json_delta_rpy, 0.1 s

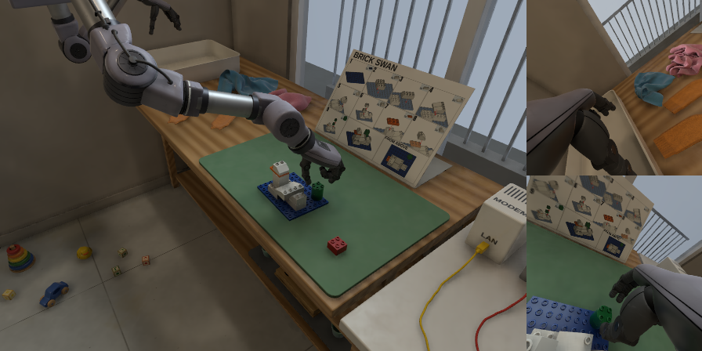R 416 -664 82, 3 3 -100, 93 -36 2, 44, tips 15 18 124, 23 76 126, 5 76 125, -11 40 66, -27 38 59. L 414 280 262, 0 0 -100, -100 0 0, 96, tips 15 12 123, 26 -105 124, 5 -106 125, -16 -106 122, -40 -102 103. Base. Camera -115 -1176 631, 46 66 -60, 82 -57 -1

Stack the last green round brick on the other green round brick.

{"right": {"position": {"x": 0.2, "y": 0.5, "z": 6.5}, "rotation": {"roll": -0.1, "pitch": 0.4, "yaw": -0.8}, "grip": 0.50, "thumb": {"thumb_x": 0.0, "thumb_y": -3.1, "thumb_z": 0.0}, "index": {"index_x": -0.1, "index_y": 2.8, "index_z": 0.8}, "middle": {"middle_x": 0.0, "middle_y": 3.1, "middle_z": 0.0}}}
